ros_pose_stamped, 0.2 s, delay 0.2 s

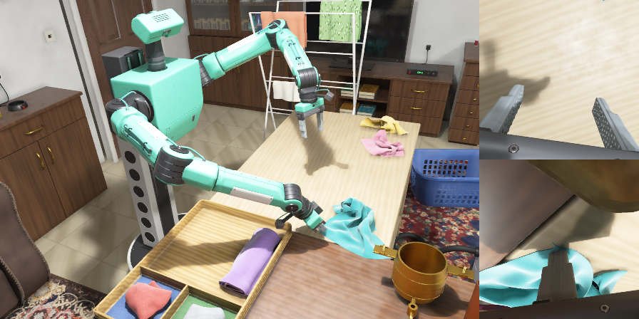R 800 -161 797, 39 45 -81, -76 65 0, 0. L 657 139 1002, 16 -7 -98, -42 -91 -1, 80. Base. Camera 1065 -1143 1668, -43 75 -51, 88 47 -7
right_pose: {position: {x: 0.7998, y: -0.1608, z: 0.7970}, orientation: {x: -0.399, y: 0.862, z: 0.129, w: 0.283}}
right_gripper: {position: 0.0000}
left_pose: {position: {x: 0.6574, y: 0.1385, z: 1.0024}, orientation: {x: 0.972, y: -0.216, z: 0.086, w: 0.016}}
left_gripper: {position: 0.0797}
base: {forward: 0.0000, left: 0.0000, turn_left: 0.000}

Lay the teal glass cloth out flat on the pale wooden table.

right_pose: {position: {x: 0.7977, y: -0.1608, z: 0.8021}, orientation: {x: -0.406, y: 0.864, z: 0.127, w: 0.270}}
right_gripper: {position: 0.0124}
left_pose: {position: {x: 0.6576, y: 0.1385, z: 1.0022}, orientation: {x: 0.972, y: -0.216, z: 0.086, w: 0.016}}
base: {forward: 0.0000, left: 0.0002, turn_left: 0.000}
